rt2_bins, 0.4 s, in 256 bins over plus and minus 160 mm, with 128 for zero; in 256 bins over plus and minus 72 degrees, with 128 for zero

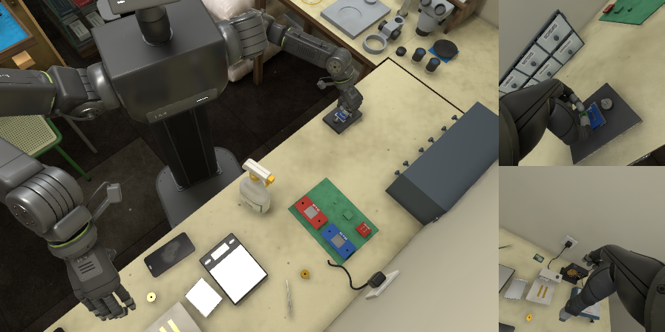R 514 -241 1283, 0 0 -100, 100 0 0, 81, tips 13 -10 103, 18 89 104, 3 89 105, -11 90 102, -24 88 86. L 196 540 857, 0 0 -100, -96 -27 0, 5, tips 14 -25 91, 15 -46 92, 5 -37 54, -8 -35 48, -18 -34 44. Base. Camera 683 -76 1903, -39 19 -90, 44 90 0

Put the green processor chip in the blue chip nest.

0 128 128 128 128 128 128 0 128 128 128 128 128 128 128 128 128 128 128 128 128 128 128 128 127 124 128 128 128 255 128 128 128 128 128 128 128 128 128 128 128 128 128 128 128 128 128 128
